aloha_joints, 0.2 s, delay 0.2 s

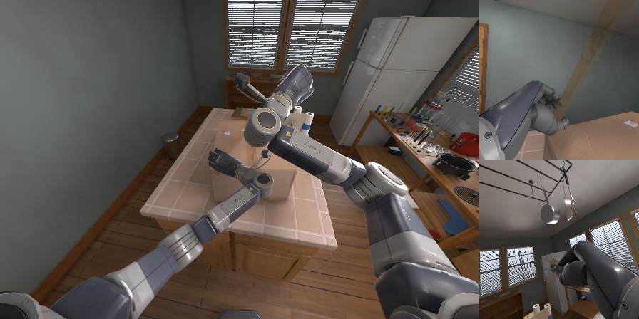R joints 17 82 -67 92 -28 -99 109, 639 -146 1535, 97 -15 -21, 4 -71 70, 0, tips 28 50 121, 18 47 122, 6 45 62, -10 43 55, -22 42 51. L joints -18 47 -41 57 -63 -102 125, 641 83 1234, 81 37 -45, 2 -79 -61, 27, tips 15 -26 125, 21 -67 126, 4 -69 125, -12 -69 122, -28 -73 109. Torso joints 802. Base. Head 0 41. Camera 122 3 1671, 75 0 -66, 0 -100 0
[-0.306, 0.817, -0.717, 1.000, -1.099, -1.772, 2.178, 0.28, 0.015, -0.026, 0.125, 0.021, -0.067, 0.126, 0.004, -0.069, 0.125, -0.012, -0.069, 0.122, -0.028, -0.073, 0.109, 0.301, 1.425, -1.176, 1.613, -0.496, -1.723, 1.894, 0.00, 0.028, 0.050, 0.121, 0.018, 0.047, 0.122, 0.006, 0.045, 0.062, -0.010, 0.043, 0.055, -0.022, 0.042, 0.051, 0.802, 0.000, 0.000, 0.000, 0.001, 0.721]

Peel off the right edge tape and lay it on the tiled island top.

[-0.310, 0.817, -0.718, 0.999, -1.101, -1.775, 2.178, 0.12, 0.015, -0.034, 0.125, 0.021, -0.057, 0.126, 0.004, -0.061, 0.125, -0.012, -0.061, 0.122, -0.028, -0.065, 0.109, 0.310, 1.431, -1.167, 1.614, -0.511, -1.729, 1.901, 0.00, 0.024, 0.088, 0.091, 0.028, 0.008, 0.089, 0.006, 0.045, 0.062, -0.010, 0.043, 0.055, -0.021, 0.041, 0.051, 0.803, 0.000, 0.000, 0.000, 0.001, 0.720]
